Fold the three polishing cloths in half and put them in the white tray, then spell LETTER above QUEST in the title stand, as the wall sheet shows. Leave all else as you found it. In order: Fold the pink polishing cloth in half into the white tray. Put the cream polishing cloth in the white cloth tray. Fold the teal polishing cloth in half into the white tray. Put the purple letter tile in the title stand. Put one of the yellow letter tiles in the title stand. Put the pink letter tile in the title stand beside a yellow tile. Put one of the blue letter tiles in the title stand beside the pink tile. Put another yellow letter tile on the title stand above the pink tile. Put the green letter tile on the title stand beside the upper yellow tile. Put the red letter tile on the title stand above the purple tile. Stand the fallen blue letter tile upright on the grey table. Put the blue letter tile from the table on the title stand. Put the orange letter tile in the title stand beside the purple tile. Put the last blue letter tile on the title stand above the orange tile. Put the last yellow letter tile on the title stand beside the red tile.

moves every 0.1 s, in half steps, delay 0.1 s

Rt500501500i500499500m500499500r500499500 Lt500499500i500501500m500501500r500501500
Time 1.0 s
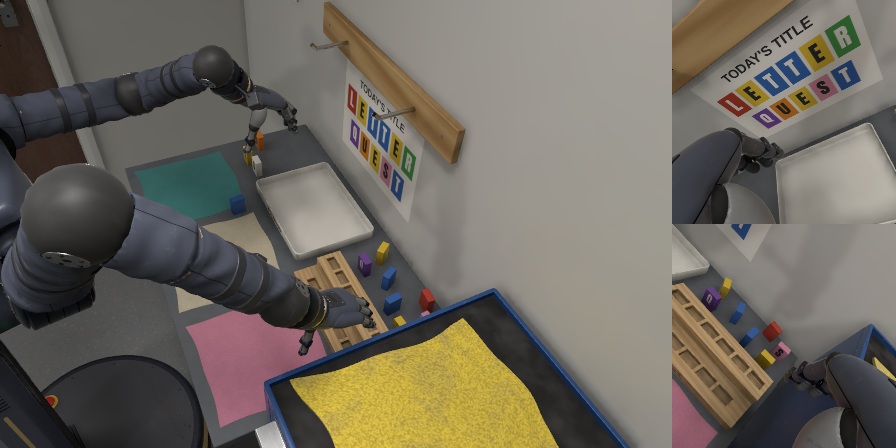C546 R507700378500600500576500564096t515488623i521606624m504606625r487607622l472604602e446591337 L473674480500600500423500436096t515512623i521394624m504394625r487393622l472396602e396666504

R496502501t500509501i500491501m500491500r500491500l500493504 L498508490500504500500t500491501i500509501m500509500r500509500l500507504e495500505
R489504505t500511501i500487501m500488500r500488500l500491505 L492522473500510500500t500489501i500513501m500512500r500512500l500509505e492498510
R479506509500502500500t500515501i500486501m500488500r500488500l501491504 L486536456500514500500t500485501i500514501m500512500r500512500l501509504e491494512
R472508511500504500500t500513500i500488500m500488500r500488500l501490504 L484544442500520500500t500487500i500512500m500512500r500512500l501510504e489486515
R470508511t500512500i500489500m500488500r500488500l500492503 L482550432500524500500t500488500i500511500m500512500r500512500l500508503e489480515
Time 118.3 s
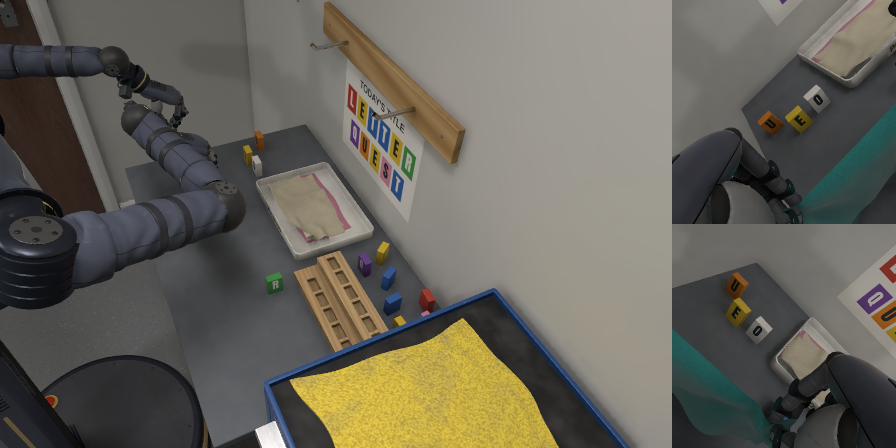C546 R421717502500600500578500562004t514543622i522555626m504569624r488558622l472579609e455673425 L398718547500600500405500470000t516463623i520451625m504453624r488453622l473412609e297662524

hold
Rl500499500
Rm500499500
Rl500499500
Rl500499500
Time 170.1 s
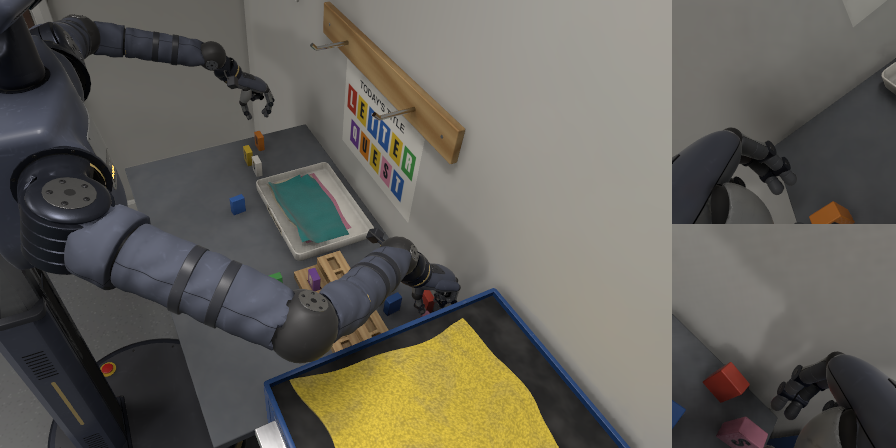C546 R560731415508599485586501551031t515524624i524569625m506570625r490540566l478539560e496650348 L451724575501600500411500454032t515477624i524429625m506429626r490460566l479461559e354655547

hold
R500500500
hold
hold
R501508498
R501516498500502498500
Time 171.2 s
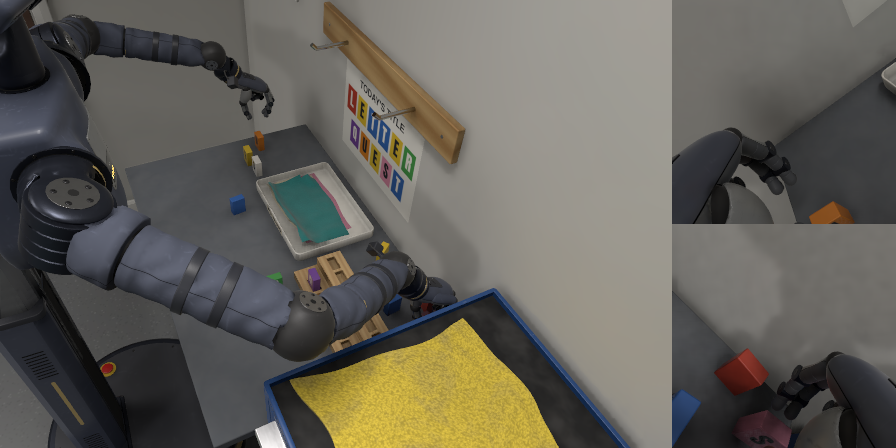C546 R561741415509598485587500550031t515524624i524569625m506570625r490540566l478539560e495656351 L451724575501600500411500454032t515477624i524429625m506429626r490460566l479461559e354655547

hold
hold
hold
Rt500505500i500496500m500495500
hold
Rt500505500i500496500m500495500
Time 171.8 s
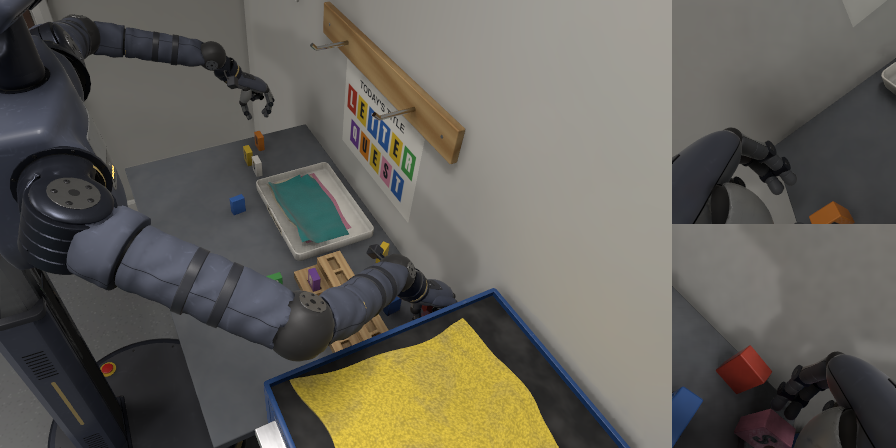C546 R561742415509598485587500550029t515524624i524569625m506569625r490540566l478539560e495657352 L451724575501600500411500454032t515477624i524429625m506429626r490460566l479461559e354655547

Rt500504500i500496500m500495500
Rt500504500i500496500m500495500
Ri500496500m500495500
Rt499501500i500495500m500497500
Rt499499500i500495500m500500499
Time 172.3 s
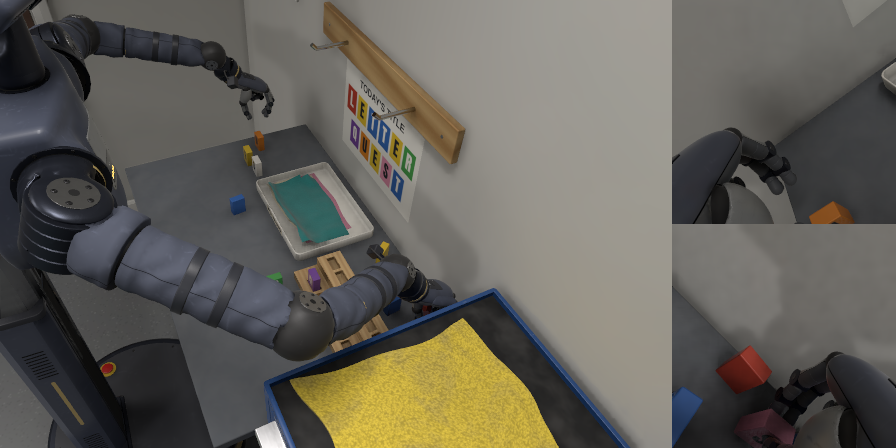C546 R561742415509598485587500550016t516530624i524562625m506561626r490540566l478539560e495657352 L451724575501600500411500454032t515477624i524429625m506429626r490460566l479461559e354655547

Rt500501500i499500500m500498499
Rt501508498i499499499m500496498r500500499l500500499
Rt502514496i499497498m500494498r500500497l501500497
Rt502516495i499494498m500493497
Rt501515496r500500497l501501497
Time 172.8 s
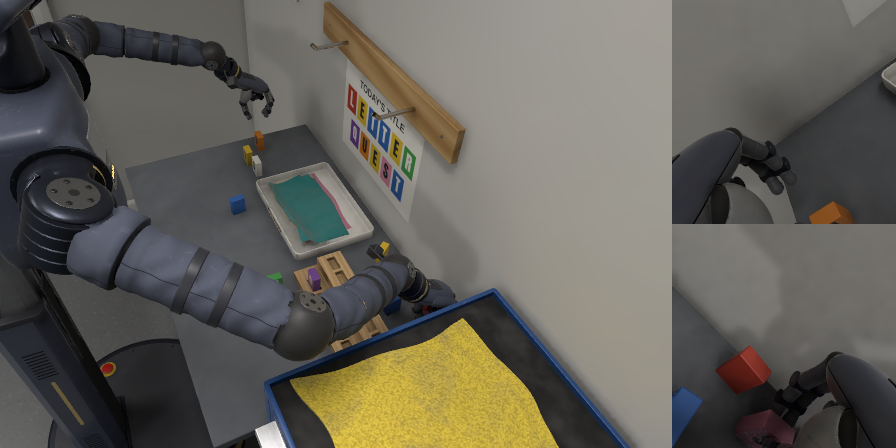C546 R561742415509598485587500550014t516531624i523561625m506560625r490540565l478539558e495657352 L451724575501600500411500454032t515477624i524429625m506429626r490460566l479461559e354655547

R500488500m499492497r500500497l501501497e503486497
R500468500t500513496
R500446498i499493498r500500497l500500498
R499430496r500500497l500500498
R487432497
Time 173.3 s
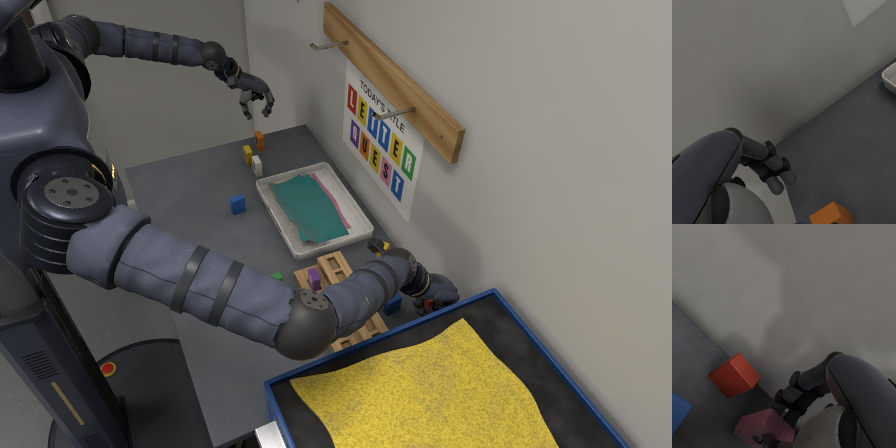C546 R562736415509598485587500550013t516532624i523561625m506560625r490540561l479540554e496652349 L451724575501600500411500454032t515477624i524429625m506429626r490460566l479461559e354655547

R466450496500502500500
R443472495m500493497r500501498l500501498e491482461
R424490493500502502500e489490463
R416500493500504502500e485500464
R414502491500504500500r499501499l500501499e484506469
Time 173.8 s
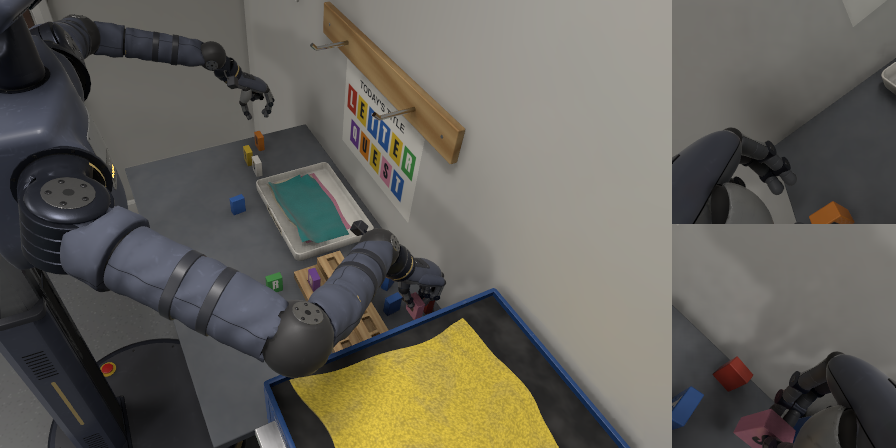C546 R550724414509598485587500549013t515532624i523560625m506560625r491541557l479541551e494647339 L451724575501600500411500454032t515477624i524429625m506429626r490460566l479461559e354656547

R411502490500504500500e485506471
R411502488e486506475
R413500488499504502500r500502499e486506477
R417500487e487506480
R430514490500502500500e489512490
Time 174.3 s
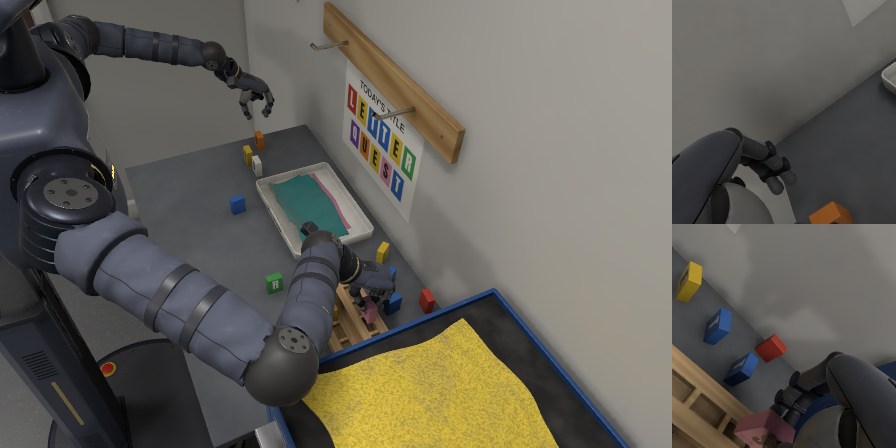C546 R525724411508598485589499545013t515532624i523560625m506560625r490542556l478542551e490648331 L451724575501600500411500454032t515477624i524429625m506429626r490460566l479461559e354655547

R452538495500502500500
R473550500
R490548500
R498532500
R498514500
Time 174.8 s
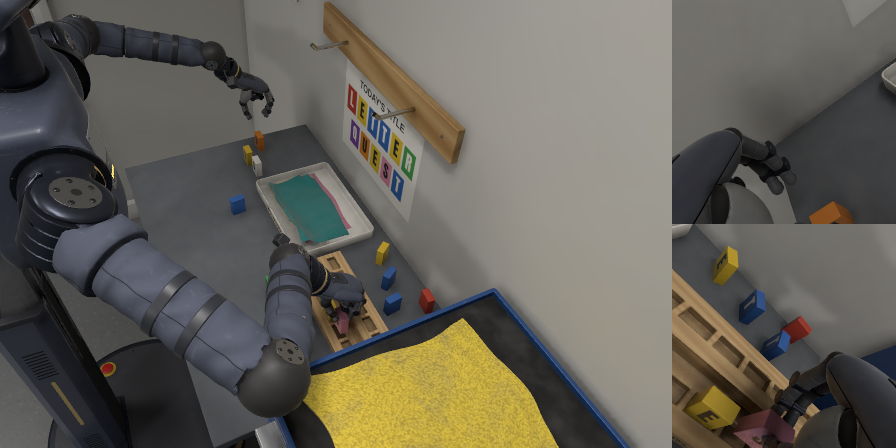C546 R514733409508598485590499544013t515532624i523560625m506560625r490543556l478542550e488654331 L451724575501600500411500454032t515477624i524429625m506429626r490460566l479461559e354655547

hold
hold
hold
R500502500500498500500
R498506500500496500500
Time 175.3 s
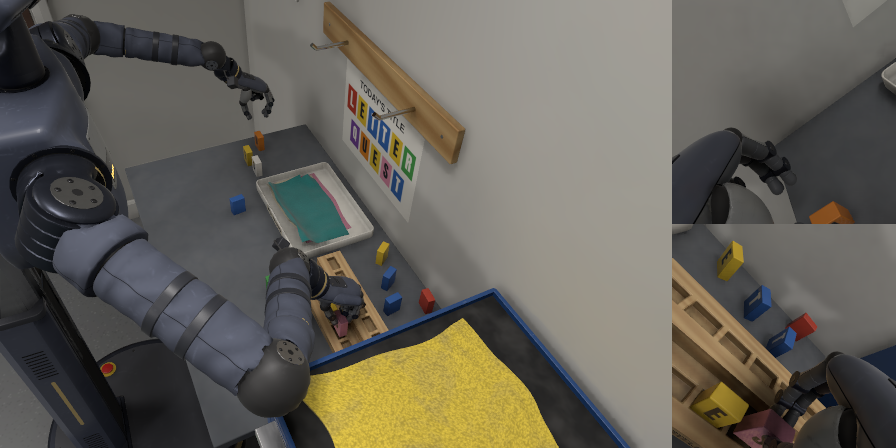C546 R513735409508598485590499545013t515532624i523560625m506560625r490543556l478542550e488655331 L451724575501600500411500454032t515477624i524429625m506429626r490460566l479461559e354655547

R498506500
R500504500
R500506500
R498510500
R498510500
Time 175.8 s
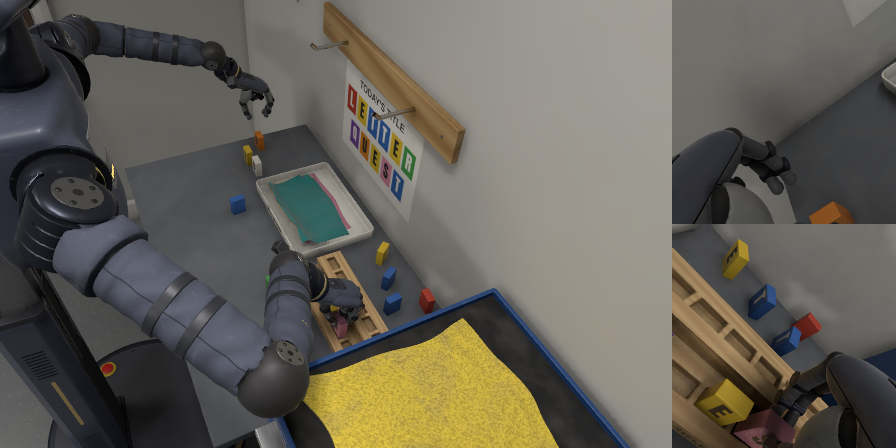C546 R513737409508598485589500546013t515532624i523560625m506560625r490543556l478542550e488655331 L451724575501600500411500454032t515477624i524429625m506429626r490460566l479461559e354655547

R500508500
R500510500
R498510500
R498506500
R500502500
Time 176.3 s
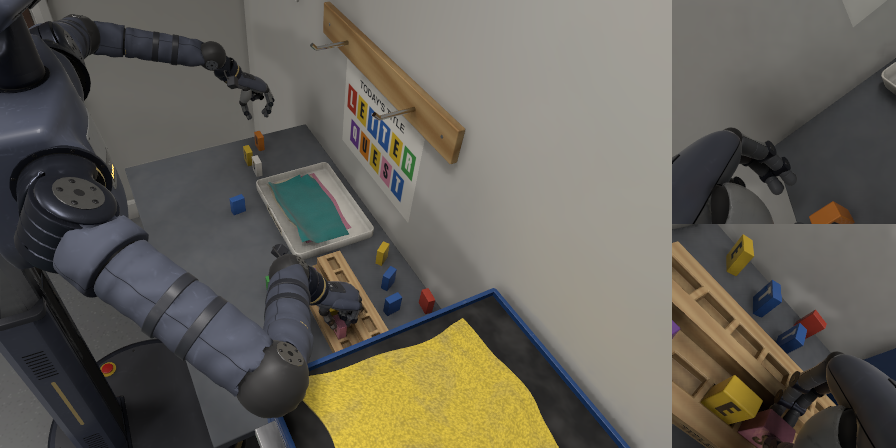C546 R513740410509598485589499546013t515532624i523560625m506559625r490543556l478542550e487657332 L451724575501600500411500454032t515477624i524429625m506429626r490460566l479461559e354655547

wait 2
Rt500507498i500497499m500496498
Rt500501500i500501500m500500501
Rt500499500i500502500m500502500
Rt500497500i500503500m500503500
Rt500496500i500504500m500504499
Rt500494500i500506500m500507500r500499502l500499501
Rt500497500r500497503l500498505
Rr500498506l500499504
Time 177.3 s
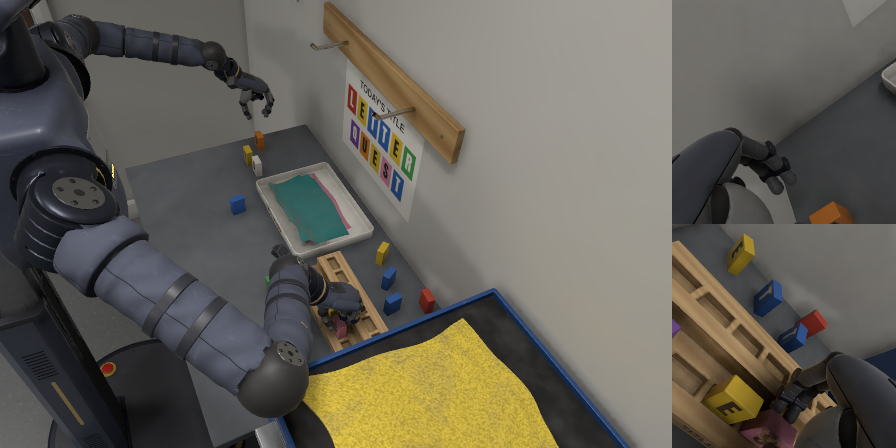C546 R513740410508598485589500546026t515525624i523566625m506566625r490542557l478541551e487657332 L451724575501600500411500454032t515477624i524429625m506429626r490460566l479461559e354655547

Rr500499504l501498504
Rl501499504
Rr500500502l501499504
Rr500500502l500501503
R500494500r500500502l500500502
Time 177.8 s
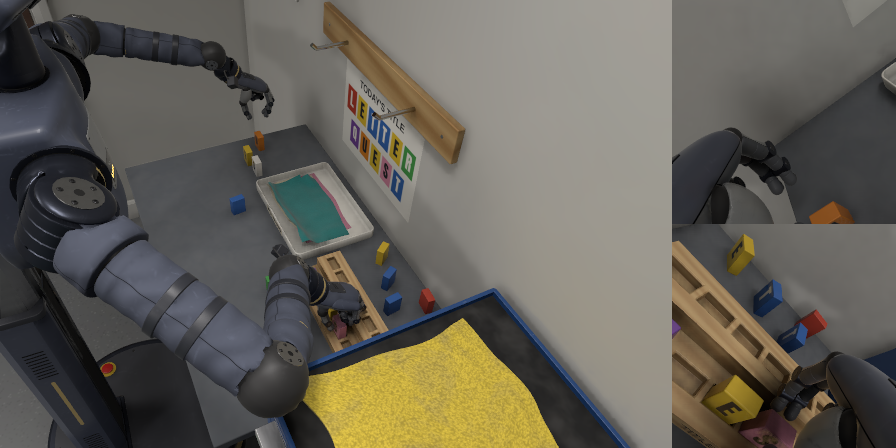C546 R513740410508598485589499546028t515525624i523568625m506568625r490541562l479539558e487657332 L451724575501600500411500454032t515477624i524429625m506429626r490460566l479461559e354655547

R500486498r500500502
R500480498r500500502
R498474500r500500502
R498472500e505484497
R500478500e505484497
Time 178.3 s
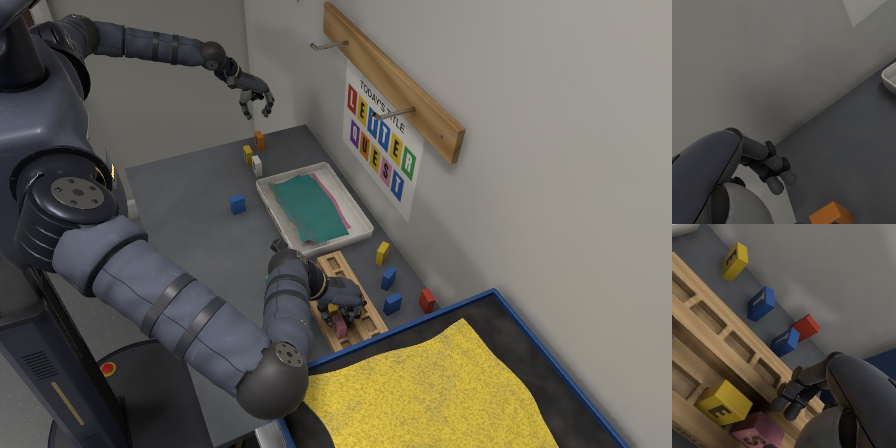C546 R513735410509598485589499546028t515525624i523568625m506568625r490541565l478539559e487655331 L451724575501600500411500454032t515477624i524429625m506429626r490460566l479461559e354655547

R500486498
hold
hold
hold
R502482501500502500500
R505466503500504500500
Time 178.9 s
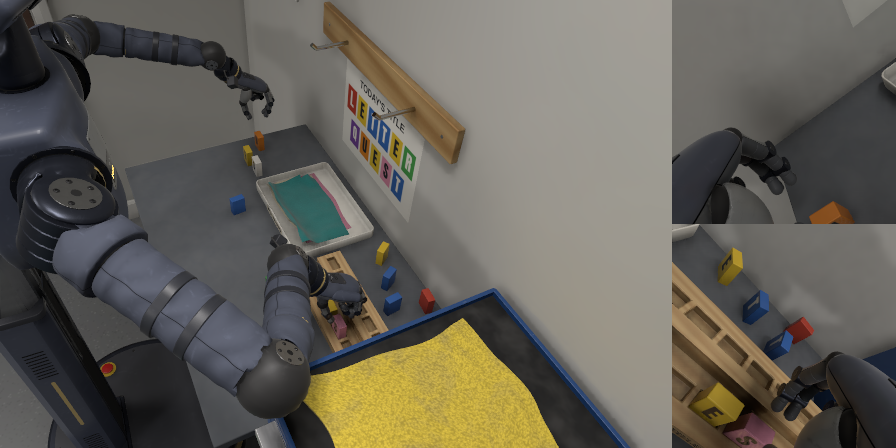C546 R513732409509598485589499546028t515525624i523568625m506568625r490541566l479539559e488653330 L451724575501600500411500454032t515477624i524429625m506429626r490460566l479461559e354655547

R512468506502514500500
R517480512504524499500
R522492515504530499500
R522500515502532500500
R522500513504532499500
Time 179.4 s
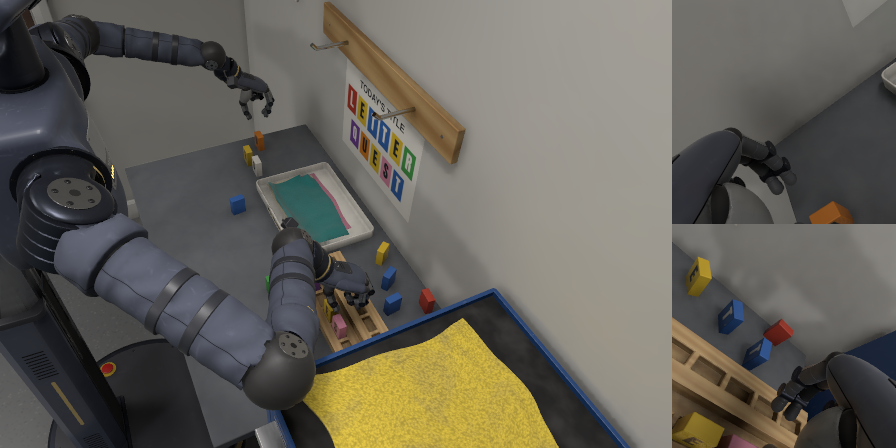C546 R516726412507599486595498530028t515525624i523568625m506568625r490541566l479539559e490653333 L451724575501600500411500454032t515477624i524429625m506429626r490460566l479461559e354655547

R524500513503532497500e513510536
R522500513503534497500e513508538
R522500513504532499500
R524500513504532499500
R524500513504532499500
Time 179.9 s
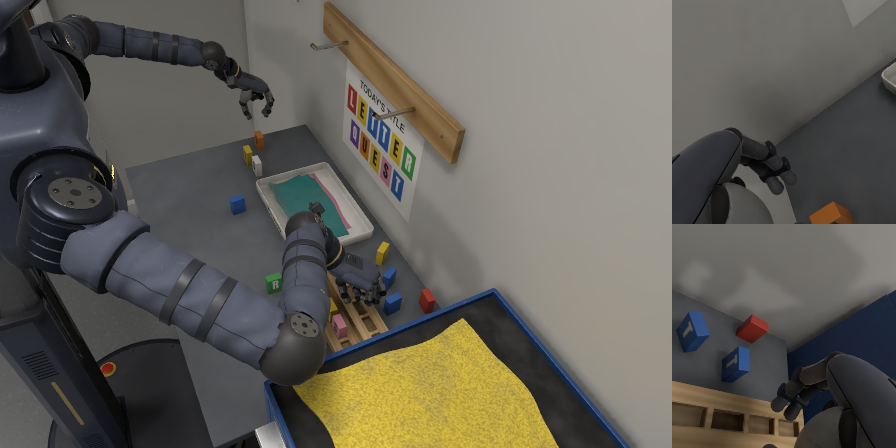C546 R522726416503599488600496499028t515525624i523568625m506568625r490541566l479539559e493657343 L451724575501600500411500454032t515477624i524429625m506429626r490460566l479461559e354655547

R524500513504532499500
R524500515504532499500
R524500515504532499500
R522500515504532499500
R522500513503532497500
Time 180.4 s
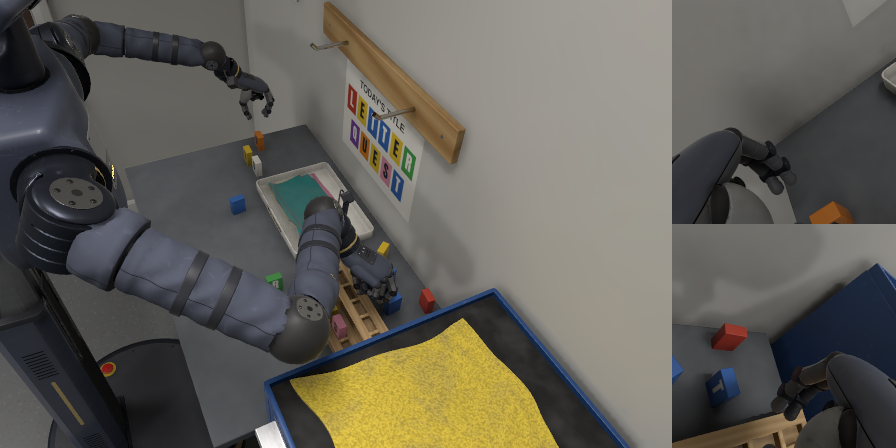C546 R529726420500600491595497468028t515525624i523568625m506568625r490541566l479539559e494661353 L451724575501600500411500454032t515477624i524429625m506429626r490460566l479461559e354655547

R523498511503532497500e505504540
R523498511504532499500e505500540
R524498515504532499500
R524500515504534499500
R524500513504532499500
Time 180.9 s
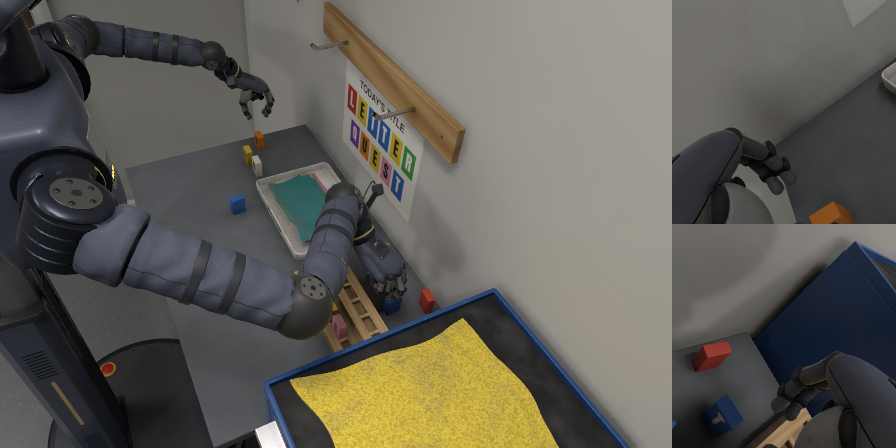C546 R536726423500600495580497440028t515525624i523568625m506568625r490541566l479539559e495662365 L451724575501600500411500454032t515477624i524429625m506429626r490460566l479461559e354655547

R524500513504532499500
R521502511503532497500
R518512508503528497500
R516522507504522499500
R509532504502514500500
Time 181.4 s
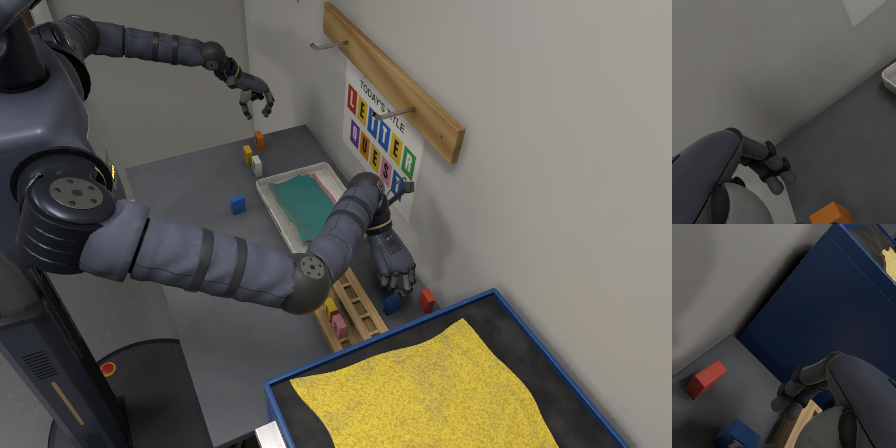C546 R542727427500600499558499419028t515525624i523568625m506568625r490541566l479539559e494664376 L451724575501600500411500454032t515477624i524429625m506429626r490460566l479461559e354655547

R502536501
R498524500
hold
hold
hold
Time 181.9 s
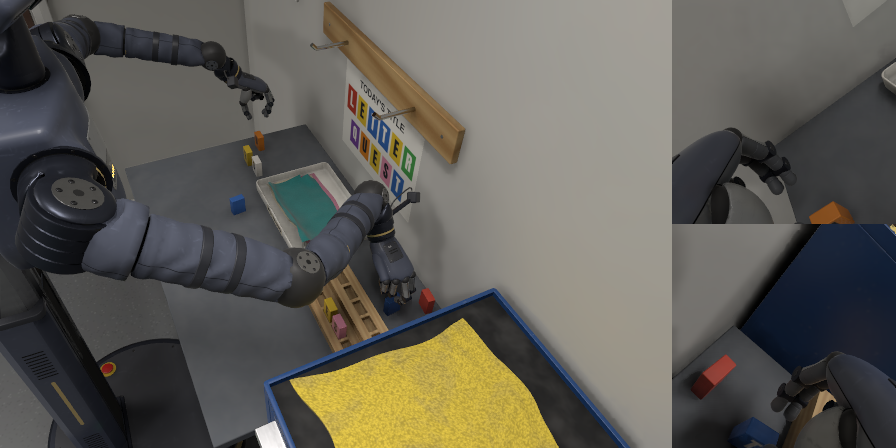C546 R543734428500600500553500415028t515525624i523568625m506568625r490541566l479539559e492667380 L451724575501600500411500454032t515477624i524429625m506429626r490460566l479461559e354655547

R502510501
R504522501
R503532503
R501536504
R500532500
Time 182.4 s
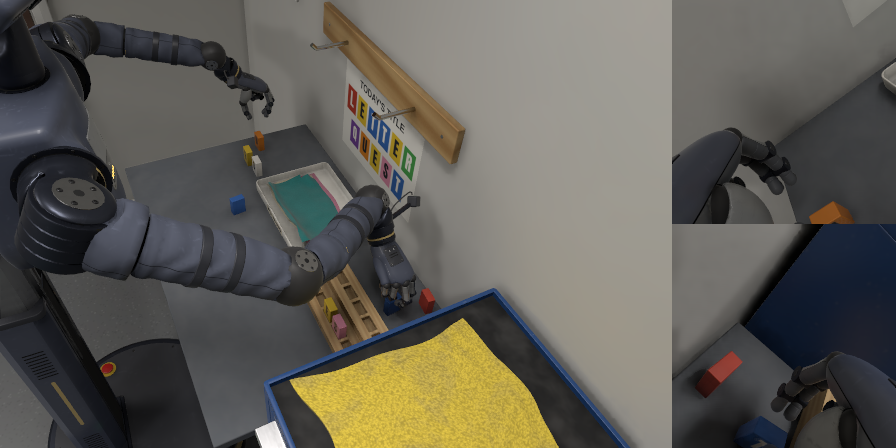C546 R543738428500600500553500415028t515525624i523568625m506568625r490541566l479539559e490668383 L451724575501600500411500454032t515477624i524429625m506429626r490460566l479461559e354655547

R500522498
hold
hold
R500500500
hold
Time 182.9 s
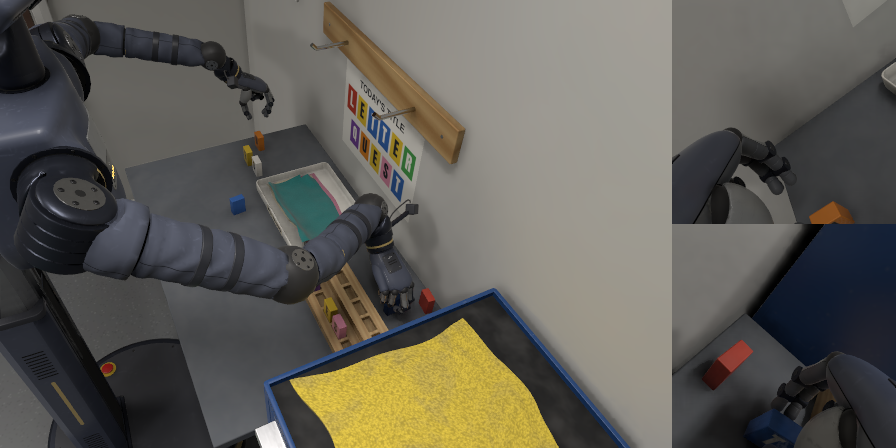C546 R543743428500600500553500415028t515525624i523568625m506568625r490541566l479539559e489670385 L451724575501600500411500454032t515477624i524429625m506429626r490460566l479461559e354655547

Rt500504500i500496500m500496500
Rt500505500m500495500
Rt500505500i500495500m500495500
Rt500504500i500495500m500495500
Rt500504500i500495500m500495500
Rt500504500i500495500m500495500
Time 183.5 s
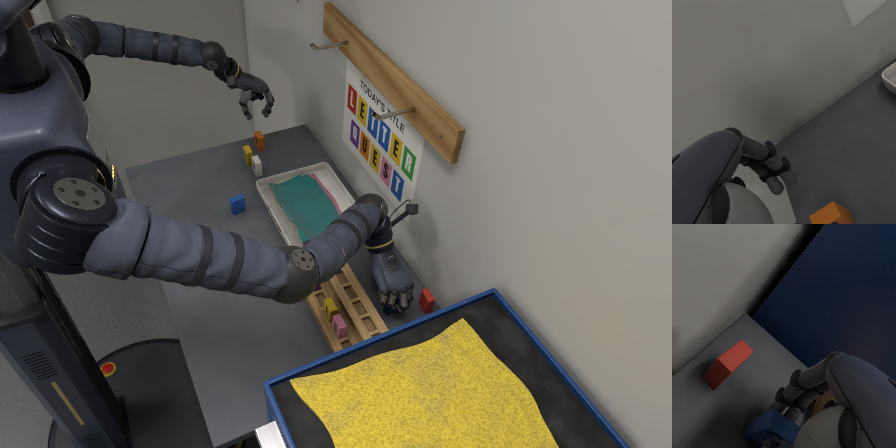C546 R543743428500600500553500415016t515531625i523562626m506562626r490541566l479539559e489670385 L451724575501600500411500454032t515477624i524429625m506429626r490460566l479461559e354655547

Rt500503499i500499499m500499499
Rt501508497i500497499m500497498r500500499l500501499
Rt501514495i499495498m500495497r500500497l501500497
Rt501514495i499494498m500493497l501501497
Rt501513496i499493498r500500497
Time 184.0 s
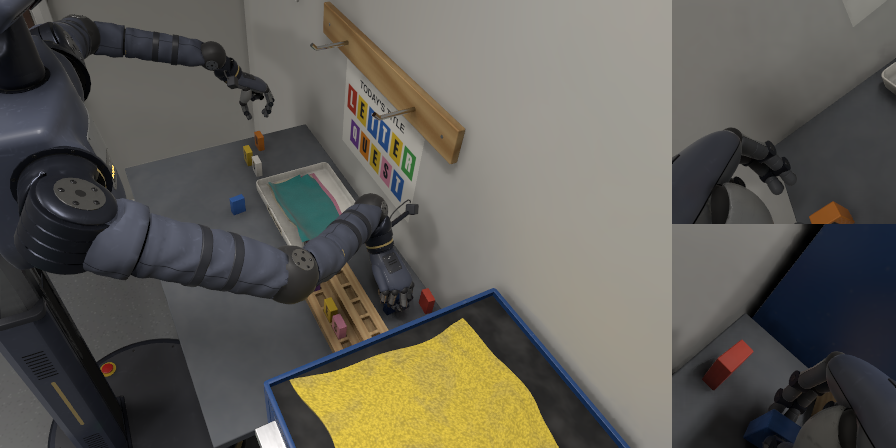C546 R543743428500600500553500415014t516533624i524561625m507561625r490541564l479539558e489670385 L451724575501600500411500454032t515477624i524429625m506429626r490460566l479461559e354655547

R500496500r500500497l501501498e503492497
R500482500500496500500l500500498e509486488
R502464500500492500500r500500497l500500498
R500454500500484500500
R500450500500474500500r500501497l500501498
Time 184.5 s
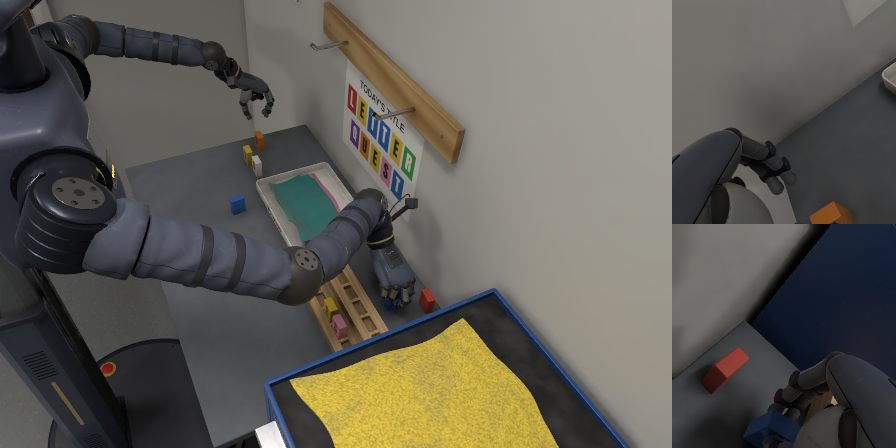C546 R543738428500600500557500418013t516533624i524561625m507561625r490540560l479540554e491668382 L451724575501600500411500454032t515477624i524429625m506429626r490460566l479461559e354655547

R500450500500470500500
R498454499500468500500
R493460496500466500500r499501498l500501498
R491466490500466500500
R483480481500468500500e505482443
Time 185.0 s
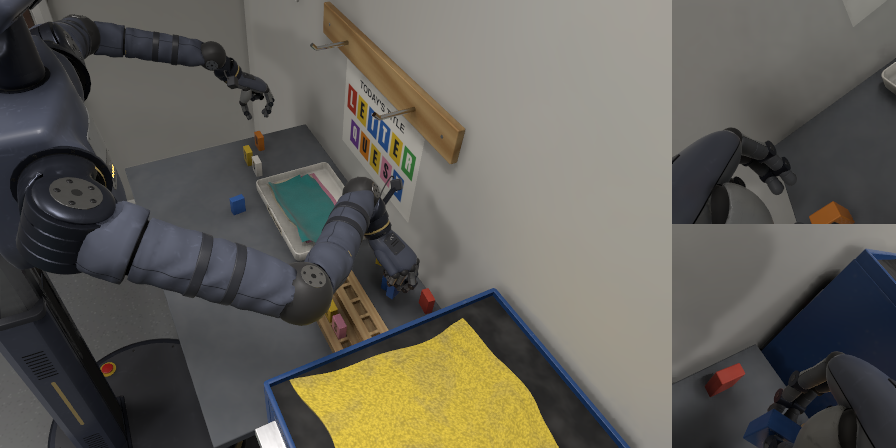C546 R542725428500600500579499439013t516533624i524561625m507561625r490542557l478541552e495663370 L451724575501600500411500454032t515477624i524429625m506429626r490460566l479461559e354655547

R476492475500468500500e502484438
R473498471500466500500
R474498469502466500500
R474498469500468500500
R474496469500468500500
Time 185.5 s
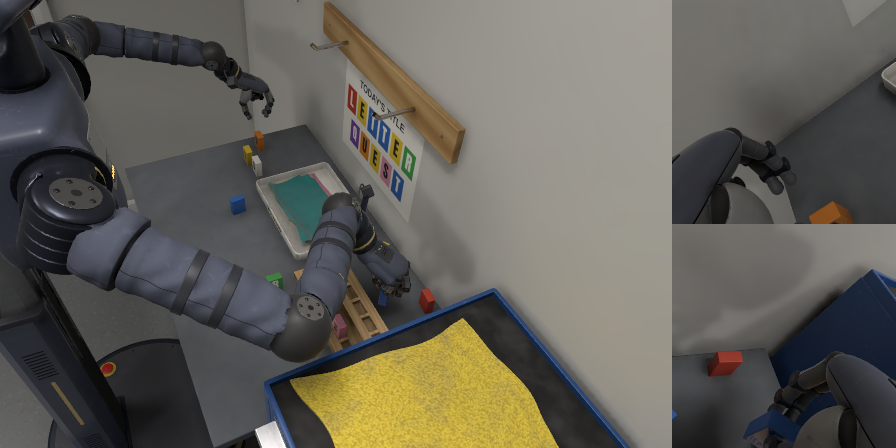C546 R536723420501600500594499467013t516533624i524561625m507561625r490542556l478542551e494659352 L451724575501600500411500454032t515477624i524429625m506429626r490460566l479461559e354656547

R472498470500468500500
R472502468500466500500
R474502467500466500500
R474500467500468500500e480478443
R472502470500468502500e479476445
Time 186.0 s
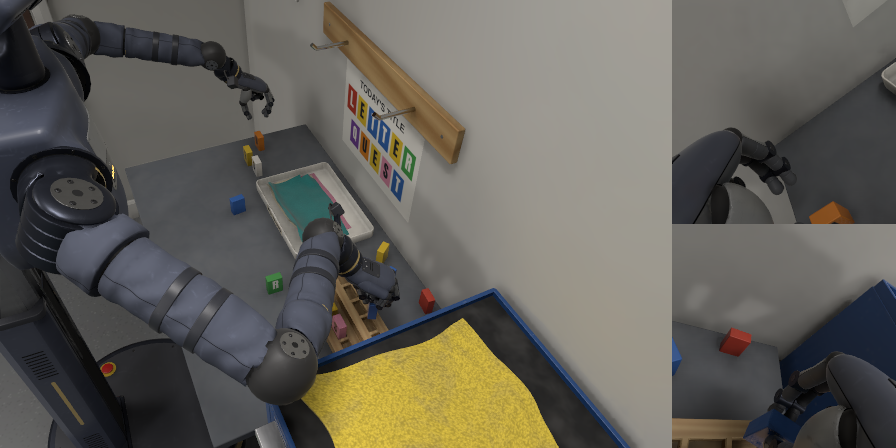C546 R528723411502600500600498499013t516533624i524561625m507561625r490542556l478542551e490655336 L451724575501600500411500454032t515477624i524429625m506429626r490460566l479461559e354656547

R470502470500466502500e475480446
R468502470500466500500e473480447
R470500470502468500500e472478451
R473504471502470500500e473478455
R475514473500470500500
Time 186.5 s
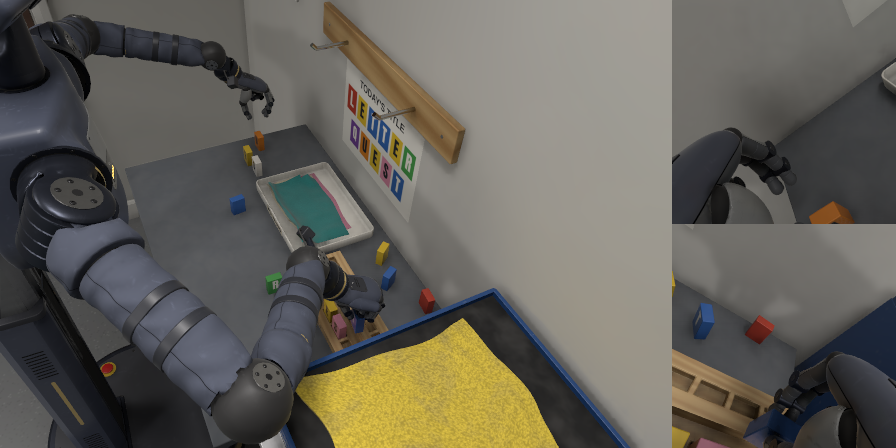C546 R520724403501600501595498530013t516533624i524561625m507561625r490542556l478542551e483649321 L451724575501600500411500454032t515477624i524429625m506429626r490460566l479461559e354655547

R483538481500478500500
R491560490500490500500
R497558497
R500542500
R500520500500500500500t502512497i498492497r500501500
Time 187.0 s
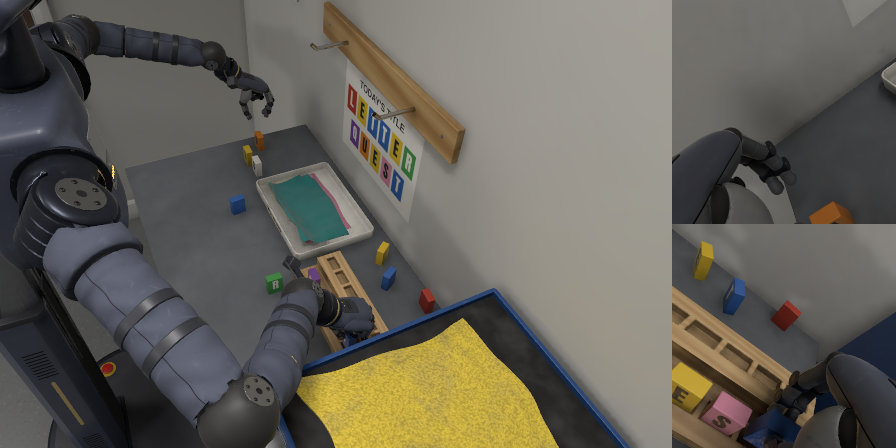C546 R517736400501600501591498542013t516533624i524561625m507561625r490542556l478542551e480651317 L451724575501600500411500454032t515477624i524429625m506429626r490460566l479461559e354655547

hold
R500500500
hold
hold
R502498500500498502500
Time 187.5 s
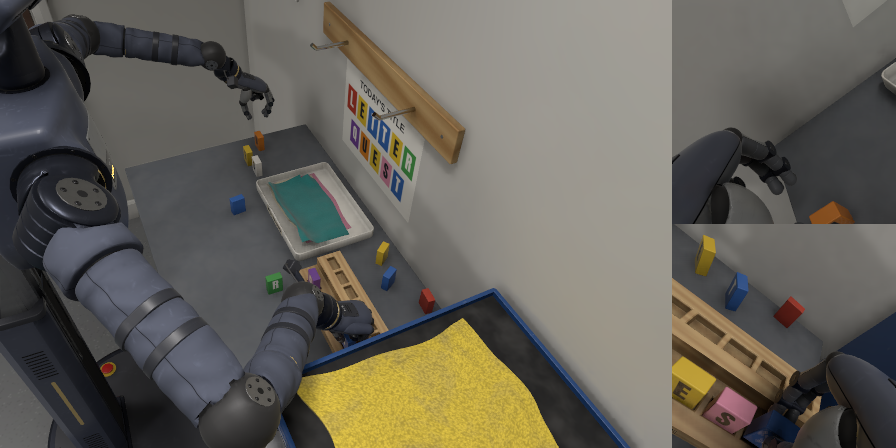C546 R517737400502600501590498543014t516532624i523560625m507560625r490543556l478542551e480652318 L451724575501600500411500454032t515477624i524429625m506429626r490460566l479461559e354655547

R504498499499496502500
R504500499
R502504500
R500506500
R500508500
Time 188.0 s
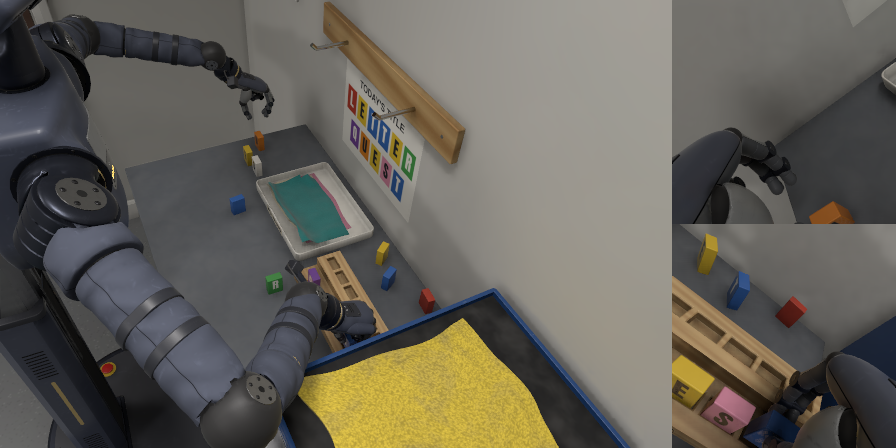C546 R518738399500600500590500544014t516532624i523560625m507560625r490543556l478542551e480652318 L451724575501600500411500454032t515477624i524429625m506429626r490460566l479461559e354655547

R500510500t501514496i499494498
R500510500
R502510501
R502510501
hold
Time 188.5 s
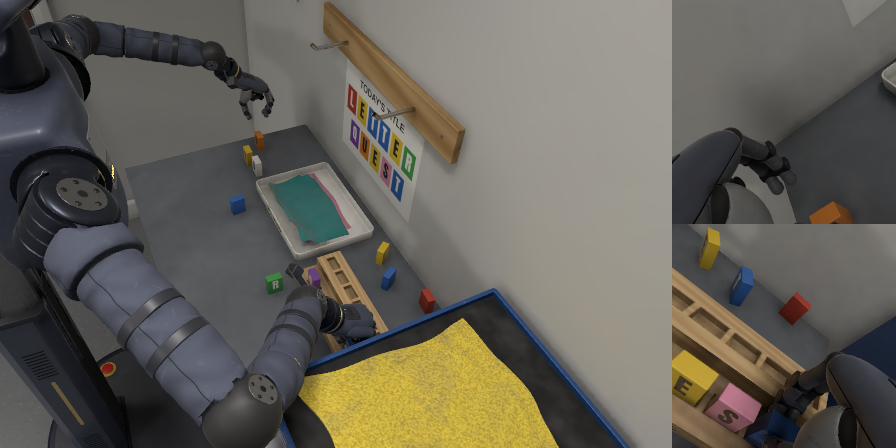C546 R518741400500600500590500544013t516532624i523560625m507560625r490543556l478542551e480653319 L451724575501600500411500454032t515477624i524429625m506429626r490460566l479461559e354655547

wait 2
Rt500507498i500497499m499497499
Rt499500500i500499500m500499500
Rt500498500i500502500m500502500
Rt500498500i500503500m501503500
Rt500497500i500504500m500504500
Rt500497500i500504500m500504500
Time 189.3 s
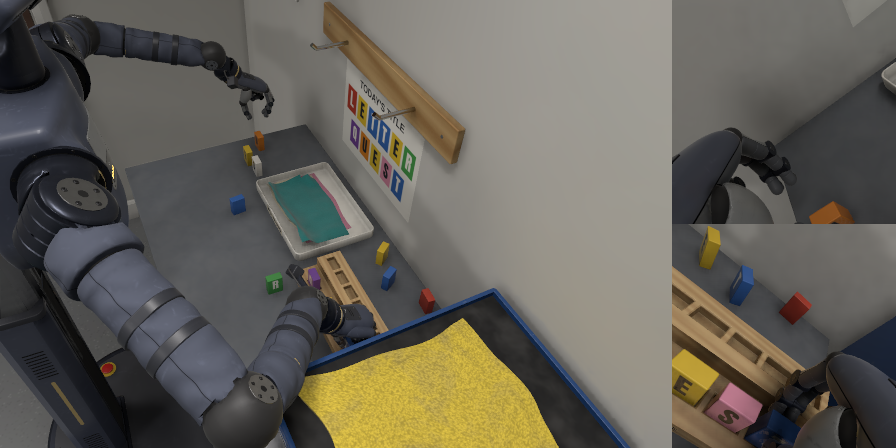C546 R518741400500600500590499544018t515529624i523563625m507563625r490543556l478542551e480654319 L451724575501600500411500454032t515477624i524429625m506429626r490460566l479461559e354655547

Rm500504500
Ri500502500r500498504l500499501
Rm500502500
Rr500499504l500499501
Rm500502500r500500502l500500502
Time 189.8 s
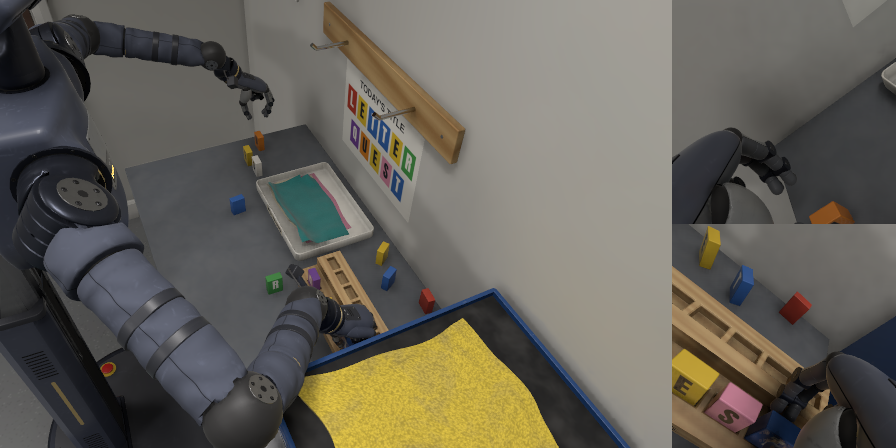C546 R518741400500600500590499544025t515527624i523567625m507566625r490541559l478541552e480654319 L451724575501600500411500454032t515477624i524429625m506429626r490460566l479461559e354655547

hold
R500496498r500500501
R500486498l501500502
R500476500r500500502l501499503
R500468500l501499503
R500468500m499500500r500499503l501498503
